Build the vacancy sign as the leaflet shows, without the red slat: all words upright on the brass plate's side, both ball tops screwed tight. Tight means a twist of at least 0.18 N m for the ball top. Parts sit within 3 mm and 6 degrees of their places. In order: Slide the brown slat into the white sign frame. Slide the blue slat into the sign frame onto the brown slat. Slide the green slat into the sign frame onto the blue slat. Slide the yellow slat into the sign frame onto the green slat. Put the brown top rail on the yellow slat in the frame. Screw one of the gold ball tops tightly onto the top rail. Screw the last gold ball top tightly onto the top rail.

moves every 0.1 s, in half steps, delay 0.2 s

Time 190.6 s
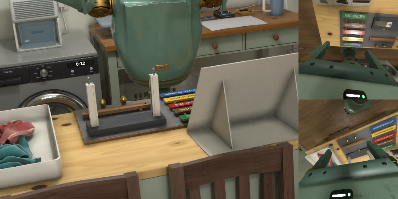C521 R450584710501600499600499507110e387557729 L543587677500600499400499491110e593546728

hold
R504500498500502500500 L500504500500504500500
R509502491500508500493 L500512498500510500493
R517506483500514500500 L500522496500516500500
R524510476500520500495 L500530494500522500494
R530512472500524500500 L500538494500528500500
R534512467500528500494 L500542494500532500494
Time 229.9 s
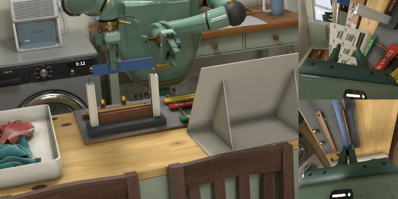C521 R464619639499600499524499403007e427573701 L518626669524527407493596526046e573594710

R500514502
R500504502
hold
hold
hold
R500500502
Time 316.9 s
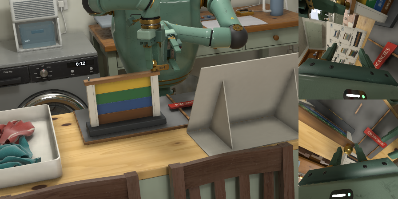C521 R493621647502600501536499593039e446573700 L518627669523532408492595531069e575619717

R500498502500380500500
R500498502500380500500
R500498502500382500500
R500500500500382498500
R500500500500380498500
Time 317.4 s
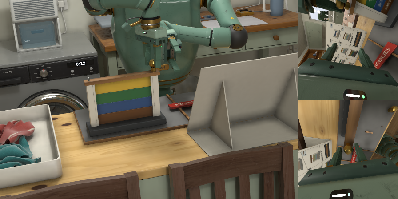C521 R494621645500600502431498573039e446570700 L518627669523532408492595531069e575619717

R500498500500380500500
R500498502500382500500
R500498502500404500500
R500498502500450500500
hold
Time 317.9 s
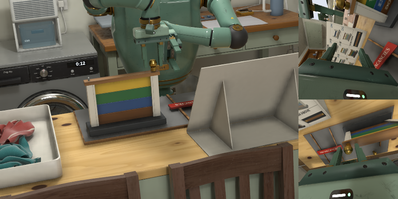C521 R496621645498600502404499472039e447569701 L518627669523532408492595531069e575619717

hold
hold
hold
R498500500500500500496
hold
R500498500500500500496
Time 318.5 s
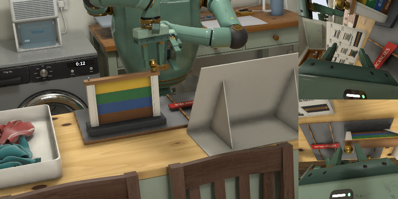C521 R497621645498600501409499460039e447568701 L518627669523532408492595531069e575619717

R500498502498500500496
R500498502498500500496
R500498502500500500496
R500500500500500500496
R500500500500500500496
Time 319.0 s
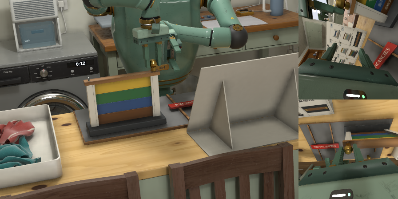C521 R497621645498600501409499459027e446568701 L518627669523532408492595531069e575619717

hold
R500500500500500500496
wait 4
R500500502500516500500
R500500502500546500500
R500500500500570500500
R500500500500578500500
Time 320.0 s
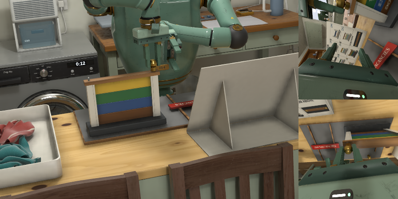C521 R497621645498600501407499464025e447568701 L518627669523532408492595531069e575619717

R500500500500580500500
R500498502500580500500
R500498502500578500500
R500498502500578500500
R500498502500580500500
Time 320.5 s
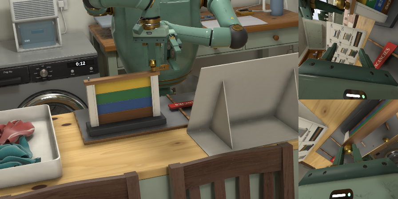C521 R495621644499600502406499533025e447569700 L518627669523532408492595531069e575619717

R500498502500580500500
R500498502500578500500
R500498502500578500500
R500498502500580500500
R500498502500580500500
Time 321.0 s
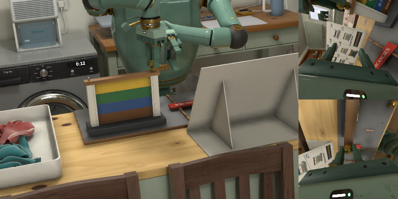C521 R493621645501600502453499588025e446570700 L518627669523532408492595531069e575619717

R500498502500580500500
R500498502500580500500
R500498502500578500500
R500498502500578500500
R500498502500580500500
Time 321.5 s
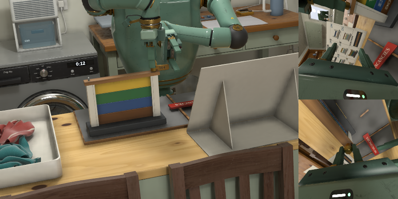C521 R493621647502600501526499597025e446571700 L518627669523532408492595531069e575619717

R500498502500580500500
R500498502500578500500
R498498502500564500500
R500498502500534500500
hold
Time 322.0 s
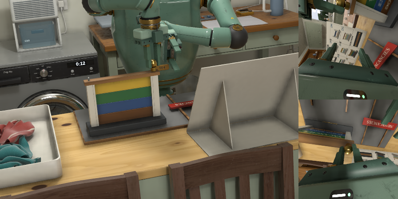C521 R493621648502600500585499553025e446573700 L518627669523532408492595531069e575619717

hold
hold
R500498502500500500515
hold
hold
hold
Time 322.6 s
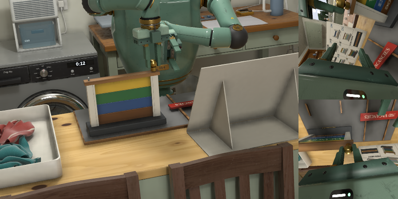C521 R494621649502600499592499540028e446573700 L518627669523532408492595531069e575619717

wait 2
R500500500500478500500
R500500500500430500500
R500498502500394500500
R498498502500382500500
R498498502500382500500
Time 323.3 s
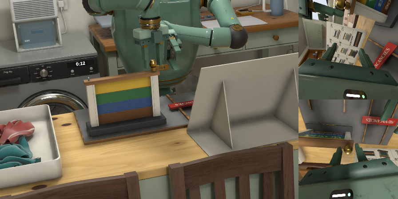C521 R493621648502600500580499560040e446572700 L518627669523532408492595531069e575619717

R500498500500382500500
R500498500500380500500
R500498502500380500500
R500498502500380500500
R500498502500380500500
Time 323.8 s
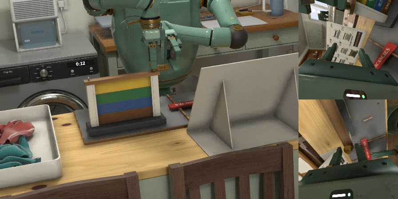C521 R493621646501600502492498600040e447570700 L518627669523532408492595531069e575619717

R500500500500382500500
R500500500500382500500
R500498502500380498500
R500498502500380498500
R500498500500404500500
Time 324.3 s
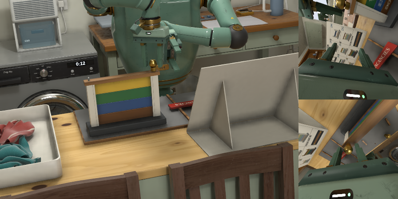C521 R495621644499600502403498526040e447568701 L518627669523532408492595531069e575619717

R500498500500450500500
hold
hold
hold
R500500502
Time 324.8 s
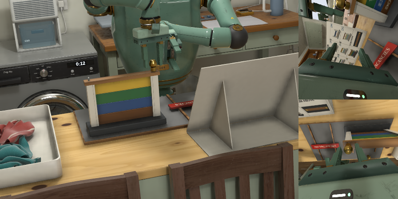C521 R497621645498600501409499459040e447567701 L518627669523532408492595531069e575619717

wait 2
R500498502498500500496
hold
R500498500500500500496
R498500500
R500500502500500500496
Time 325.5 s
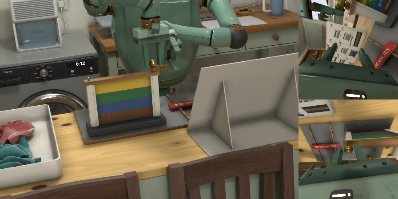C521 R497621645498600500408499460036e446567701 L518627669523532408492595531069e575619717

hold
R500498502500500500496
hold
R500500502500500500496
hold
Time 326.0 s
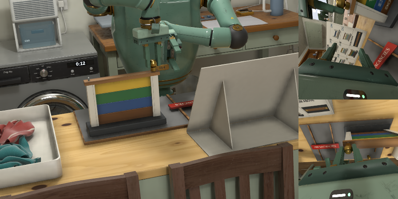C521 R497621645498600501408499460026e447567701 L518627669523532408492595531069e575619717

R500500500500500500496
hold
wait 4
R500500502500516500500
R500500502500546500500
R500500502500570500500
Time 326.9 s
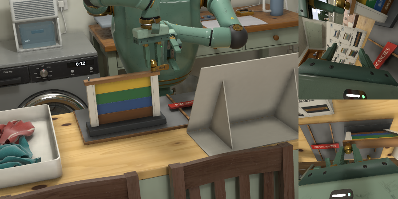C521 R497621645498600501408499461025e447567701 L518627669523532408492595531069e575619717

R500498502500578500500
R500498500500580500500
R500498500500580500500
R500498500500580500500
R500498502500578500500
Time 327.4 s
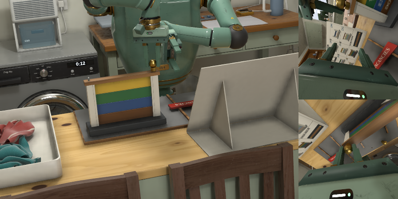C521 R495621644499600502404499526025e447568701 L518627669523532408492595531069e575619717

R500498502500578500500
R500498502500580500500
R500498502500580500500
R500498502500580500500
R500498502500578500500
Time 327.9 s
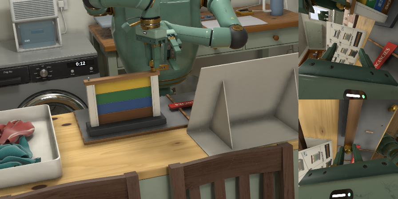C521 R493621645500600502447499585025e447569701 L518627669523532408492595531069e575619717

R500498502500578500500
R500498502500580500500
R500498502500580500500
R500498502500578500500
R500498502500578500500
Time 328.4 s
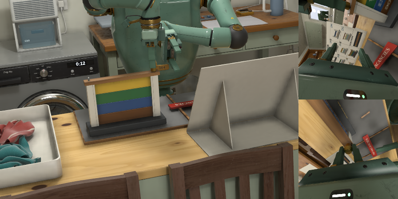C521 R493621647501600501519499598025e447570700 L518627669523532408492595531069e575619717

R500498502500580500500
R500498502500580500500
R500498502500580500500
R500498502500564500500
R500498502500532500500
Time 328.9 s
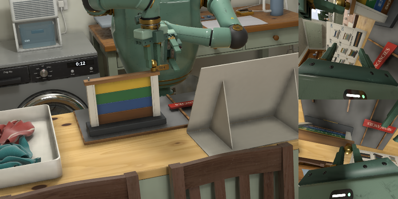C521 R493621648502600500581499559025e446571700 L518627669523532408492595531069e575619717

hold
hold
R500498502500500500514
hold
hold
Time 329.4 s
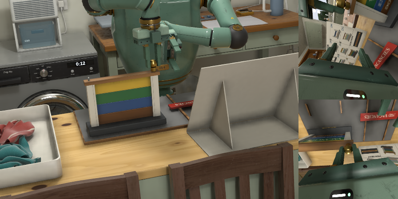C521 R494621649502600499592499540025e446571700 L518627669523532408492595531069e575619717

hold
hold
R500500500500478500500
R500500500500430500500
R500498502500394500500
R498498502500382500500
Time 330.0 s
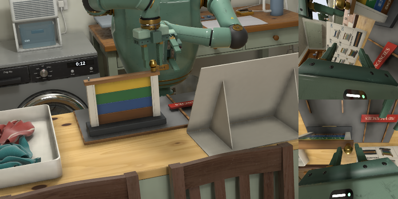C521 R493621648502600500585499552039e447571700 L518627669523532408492595531069e575619717

R498498502500382500500
R500498500500382500500
R500498500500380500500
R500500502500380500500
R500500502500380500500
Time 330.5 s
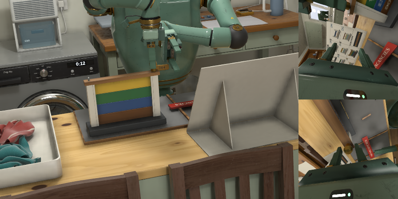C521 R493621646501600502492498600039e447569700 L518627669523532408492595531069e575619717

R500498500500382500500
R500498500500382500500
R500498502500380498500
R500498502500380498500
R500498502498382500500
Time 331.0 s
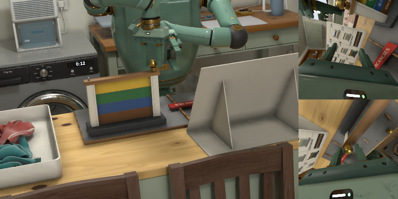C521 R495621644499600502407498536039e447568701 L518627669523532408492595531069e575619717

R502500502500404500500
R500500500500450500500
hold
hold
hold
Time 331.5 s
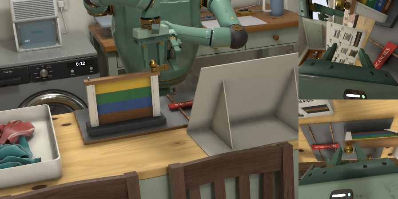C521 R497621645498600501408499460039e447567701 L518627669523532408492595531069e575619717

R500498502500500500500
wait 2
R500498500500500500496
hold
R500500502500500500496
R500500502
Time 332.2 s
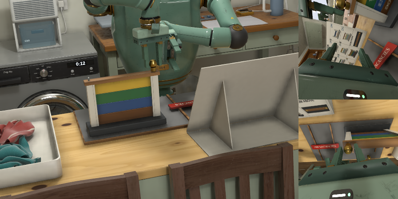C521 R497621645498600501408499460035e447567701 L518627669523532408492595531069e575619717

R500498502500500500496
hold
R500500502500500500496
R500500500
R500500500500500500496
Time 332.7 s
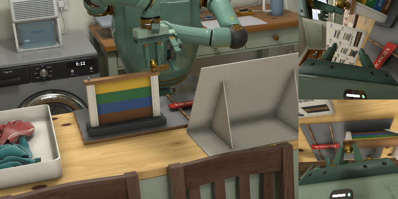C521 R497621645498600501408499460026e447567701 L518627669523532408492595531069e575619717

hold
R500500500500500500496
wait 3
R500500502
hold
hold
R500500502500504500500
R500500502500530500500
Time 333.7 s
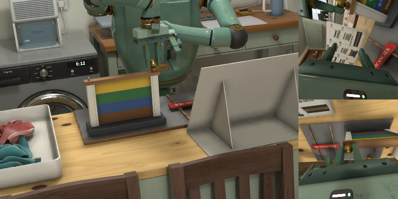C521 R497621645498600501408499460025e447567701 L518627669523532408492595531069e575619717

R500500500500560500500
R500498500500576500500
R500498500500580500500
R500498500500580500500
R500498502500578500500
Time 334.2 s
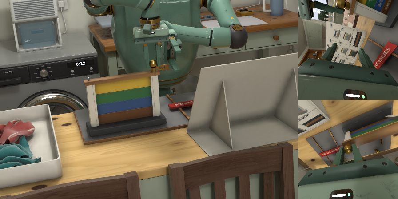C521 R496621645499600502400499496025e447567701 L518627669523532408492595531069e575619717

R500498502500578500500
R500498502500580500500
R500498502500580500500
R500498502500580500500
R500498502500578500500
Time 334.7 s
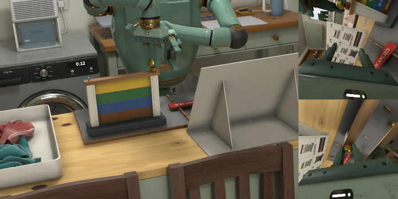C521 R494621645500600502424499566025e447568701 L518627669523532408492595531069e575619717

R500498502500578500500
R500498502500580500500
R500498502500580500500
R500498502500580500500
R500498502500580500500
